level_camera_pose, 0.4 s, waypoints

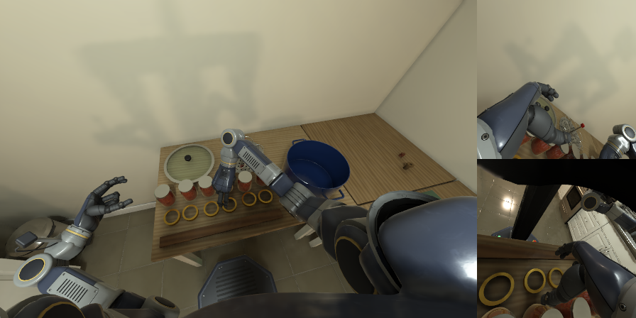R -40 606 292, 0 100 0, -32 0 -95, 88, tips 15 -5 124, 23 98 125, 6 98 125, -9 40 65, -22 39 59. L -371 473 236, 81 7 58, 58 0 -82, 78, tips 15 0 125, 24 -93 126, 6 -94 125, -10 -40 66, -21 -39 60. Base. Camera 743, 0 79 61, 100 0 0
R490652323500600500468500405088t500500500i500500500m500500500r500500500l500500500 L407618309581507558558500418078t500500500i500500500m500500500r500500500l500500500 B500500500

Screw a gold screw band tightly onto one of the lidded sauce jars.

R490652323500600500467500406088m500501500 L407618309581507558558500418093t500509499i498492500m499492500r498485539l500496526
